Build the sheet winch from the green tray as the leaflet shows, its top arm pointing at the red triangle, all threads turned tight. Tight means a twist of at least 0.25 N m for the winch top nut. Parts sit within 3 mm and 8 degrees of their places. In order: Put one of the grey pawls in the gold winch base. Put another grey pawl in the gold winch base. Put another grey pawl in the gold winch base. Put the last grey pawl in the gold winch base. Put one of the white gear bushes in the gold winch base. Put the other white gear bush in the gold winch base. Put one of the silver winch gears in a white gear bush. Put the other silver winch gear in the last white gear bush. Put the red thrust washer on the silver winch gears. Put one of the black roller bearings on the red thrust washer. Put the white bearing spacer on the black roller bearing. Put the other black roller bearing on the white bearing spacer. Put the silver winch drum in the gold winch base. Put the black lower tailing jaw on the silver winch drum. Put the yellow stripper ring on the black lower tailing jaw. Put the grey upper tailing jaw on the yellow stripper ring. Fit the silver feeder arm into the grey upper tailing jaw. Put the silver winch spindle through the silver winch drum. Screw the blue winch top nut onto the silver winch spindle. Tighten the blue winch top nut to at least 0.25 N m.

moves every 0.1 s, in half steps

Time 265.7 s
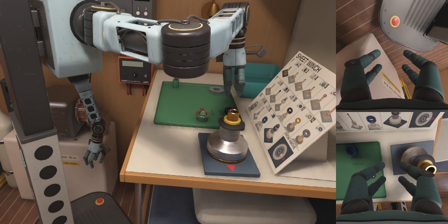C528 R557572434515599497491499400028t519478631i519522631m481522631r481478631e513527369 L411722514483598489454483413046t519531631i519469631m481469631r481531631e402594516

R512528654501480467500
R512530652501480467500e560512602
R512532652503480465500e555512607
R512532652503478465500
R512532652505478465500
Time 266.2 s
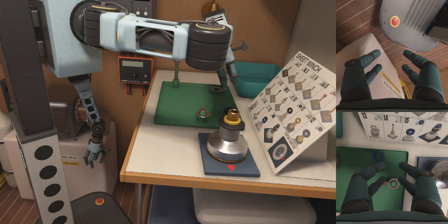C528 R561578465537593500504499400028t519478631i519522631m481522631r481478631e525530390 L411722514483598489454483413046t519531631i519469631m481469631r481531631e402594516

R511532650505478465500
R511534650507478465500
R511534650507478465500
R513536650509480464500
R513538648509480466500
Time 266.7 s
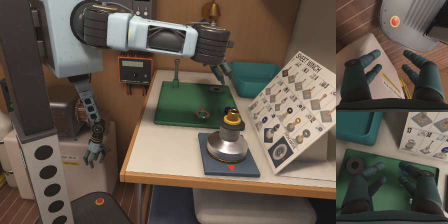C528 R564585496556582509518499402028t519478631i519522631m481522631r481478631e529534414 L411722514483598489454483413046t519531631i519469631m481469631r481531631e402594516

R513542646509480468500
R512546644508480470500
R513558636508482474500
R512568628508484476500
R510572602507488481500
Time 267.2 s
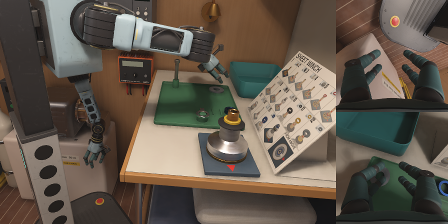C528 R568595525568570521529500404028t519478631i519522631m481522631r481478631e524541438 L411722515483598489454483413046t519531631i519469631m481469631r481531631e402594516

R507562568506490485500
R504548536
R502532514503496493500e483510523
R501520504e492500513 Le500500500
hold
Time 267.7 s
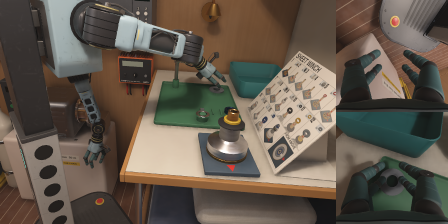C528 R568605534572564525533500406028t519478631i519522631m481522631r481478631e518546448 L411722514483598489454483413046t519531631i519469631m481469631r481531631e403594515

hold
hold
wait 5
R500498498
R501498496
hold
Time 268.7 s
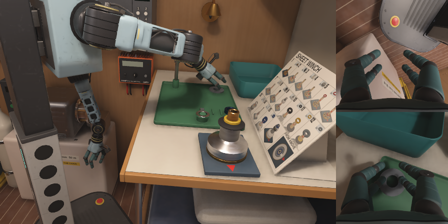C528 R569605534572564525533500406028t519478631i519522631m481522631r481478631e518546448 L411722515483598489454483413046t519531631i519469631m481469631r481531631e402594516

hold
hold
Rt500494500i500506500m500505500r500495500
Rt500482500i500518500m500517500r500483500
Rt500475500i500526500m500525500r500475500
hold
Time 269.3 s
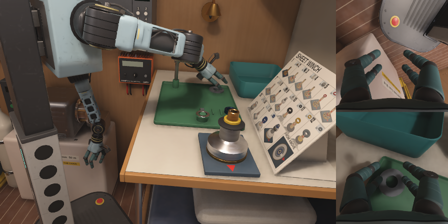C528 R569605534572564525533500406055t519463632i519535632m481534631r481466632e518546448 L411722515483598489454483413046t519531631i519469631m481469631r481531631e402594516

Rr500486499
hold
R498500498
R497504496500504500500t500499500
R495510497500506500500
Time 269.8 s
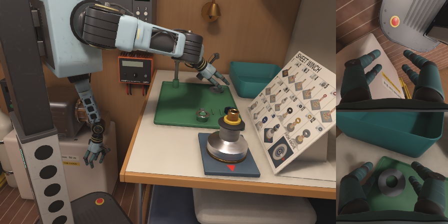C528 R569606534572564525533500406079t519452631i519548631m481547631r481452631e518546448 L411722514483598489454483413046t519531631i519469631m481469631r481531631e402594516

R495518497500508500500
R495522497
R497520496500504500500e490502516
R499516496e492496513
R500508498 Le502500500
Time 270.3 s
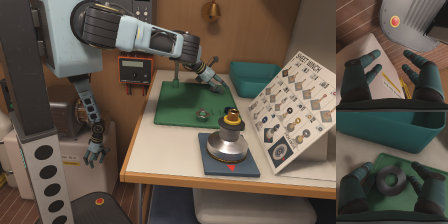C528 R569610533573564522529500404080t519452631i519548631m481547631r481452631e516547450 L411722515483598489454483413046t519531631i519469631m481469631r481531631e402594515

hold
R498500498
hold
hold
hold
Rm500484500r500517500
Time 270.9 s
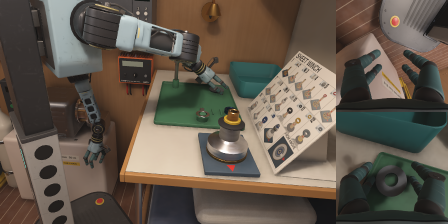C528 R569610533573564522529500404080t519452631i519548631m481547631r481452631e516546451 L411722515483598489454483413046t519531631i519469631m481469631r481531631e402594515

Rm500482500r500518500
Rm500484500
Rm500482499r500518499
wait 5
R498486498
R497466496
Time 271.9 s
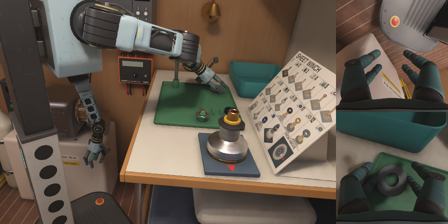C528 R569610533573564522529500404080t519452631i519548631m481541632r481459631e516546451 L411722515483598489454483413046t519531631i519469631m481469631r481531631e402594515

R498426490
R497392478
R495370456
R491364433500498500500
R489376407500492500500
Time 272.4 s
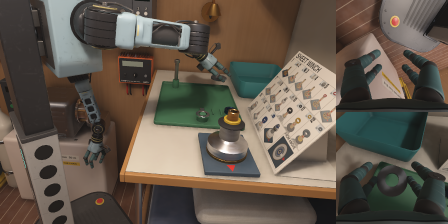C528 R568590528573564523530500404080t519452631i519548631m481541632r481459632e524536441 L411722515483598489454483413046t519531631i519469631m481469631r481531631e402594515

R486394383500486500500
R485418363500480500500
R483438351498476500500
R480456343498472500500
R479470341498470500500
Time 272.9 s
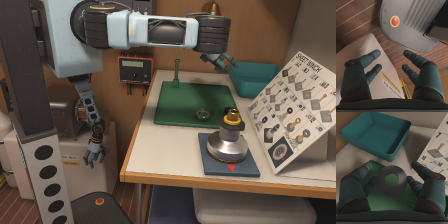C528 R565574502569564533543500410080t519452631i519548631m481541632r481459632e530527408 L411722514483598489454483413046t519531631i519469631m481469631r481531631e402594515

R479478339498466500500
R477482340500464500500
R477482340500462502500
R477482340500462500500
R477482340500462500500
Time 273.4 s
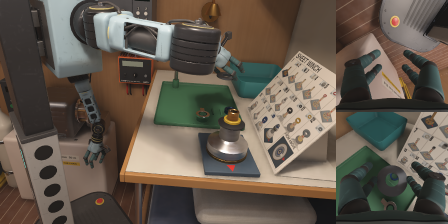C528 R561570470559565549564500423080t519452631i519548631m481541632r481459632e513528369 L411722514483598490454483413046t519531631i519469631m481469631r481531631e402594516

R477482340500462500500e334518372
R477480340500464500500e333518401
R479480341502464500500e341520426
R481482341502466500500e355524450
R481484341502468498500e372532469
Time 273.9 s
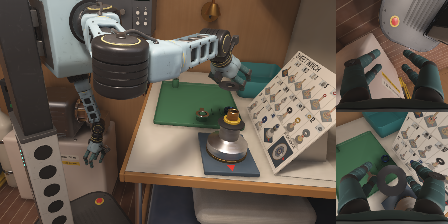C528 R557568438544565561581500441080t519452631i519548631m481541632r481459632e481531349 L411722514483598490454483413046t519531631i519469631m481469631r481531631e402594516

R480488343502470498500e392538482
R479494350502474500500e414538493
R481502379502480500500
R486510413502486500500
R490512449
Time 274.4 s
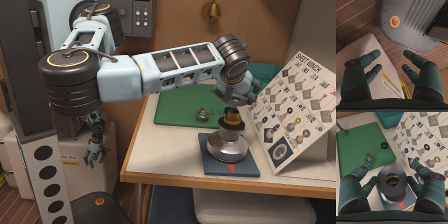C528 R554567411534564568590500455080t519452631i519548631m481541632r481459632e464538346 L411722514483598490454483413046t519531631i519469631m481469631r481531631e402594516

R494512473500494500500
R496506486
hold
hold
hold
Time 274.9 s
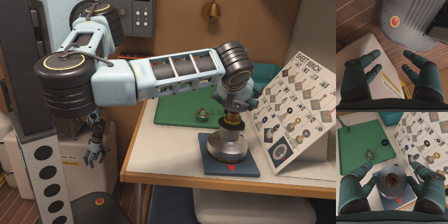C528 R553569407532564569591500458080t519452631i519548631m481541632r481459632e462539347 L411722514483598490454483413046t519531631i519469631m481469631r481531631e402594516

hold
hold
hold
hold
R498498502
R499498504
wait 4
R498506502
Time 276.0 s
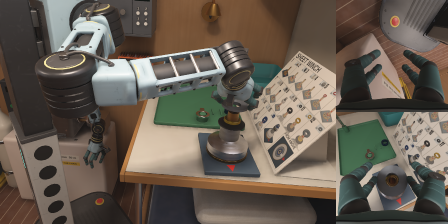C528 R553569408532564569591500458080t519452631i519548631m481541632r481459632e463539347 L411722514483598490454483413046t519531631i519469631m481469631r481531631e402594516

R499514504
R498522502
R498526502
R498534500
R498538500
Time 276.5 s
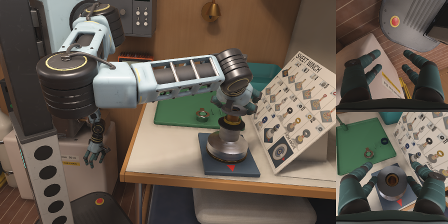C528 R554573408532564569591500458080t519452631i519548631m481541632r481459632e463539347 L411722514483598490454483413046t519531631i519469631m481469631r481531631e402594516

R498534500
R498522502
R496512501
hold
hold
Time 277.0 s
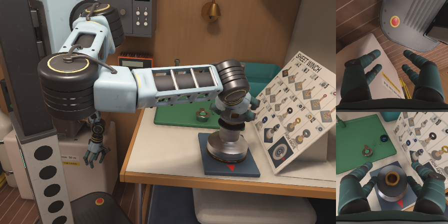C528 R553578408532564569591500458080t519452631i519548631m481541632r481459632e463540347 L411722514483598490454483413046t519531631i519469631m481469631r481531631e402594516

hold
R498500502m500491500r500509500
Rm500499500r500499500
Rm500501500
R498498502t500501500r500499500
R498488502
R497476507
R492460530496492501500
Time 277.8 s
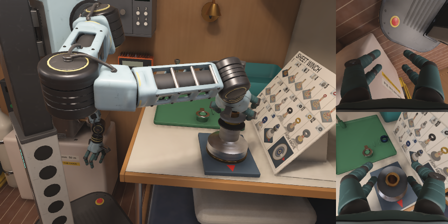C528 R553576408532564569591500458079t519453631i519548631m481543632r481457632e463539347 L411722514483598490454483413046t519531631i519469631m481469631r481531631e402594516

R485454559490482504500e536486500
R478480594485468506500
R472518620479458507500m500503500r500496500
R470554630475448506500m500504500r500495500
R468574634472442504500t500499500
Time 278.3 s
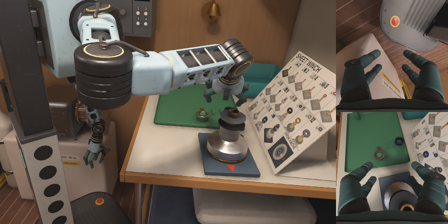C528 R549578428512574566598500482079t519453631i519548631m481546632r481454632e477535348 L411722514483598490454483413046t519531631i519469631m481469631r481531631e402594516

R466584633470438503500
R464588631470438501500m500502499
R463590629471440498500
R465588623475446496500
R468574604481458495500
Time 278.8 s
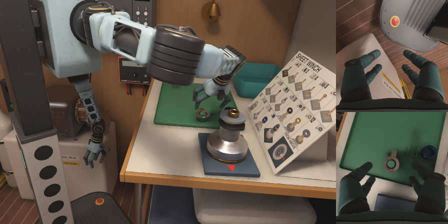C528 R542596454488586550597501523080t519452631i519548631m481548631r481452632e506529362 L411722514483598490454483413046t519531631i519469631m481469631r481531631e403594516

R474556579487472496500
R483536549493484497500
R490520526
R494508513
R497502505500500498500
